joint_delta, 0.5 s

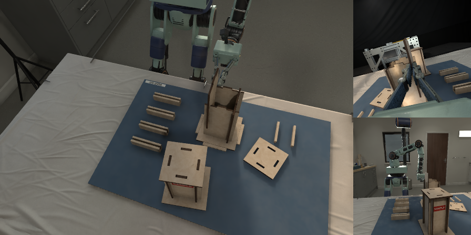R joints -69 66 -7 118 65 -86 6, 474 323 208, 100 3 0, 3 -100 0, 5. Torso joints 387. Base. Camera 1000 425 838, -47 -25 -85, -35 93 -8

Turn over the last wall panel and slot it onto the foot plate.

R501521502485502497505495 B500500500
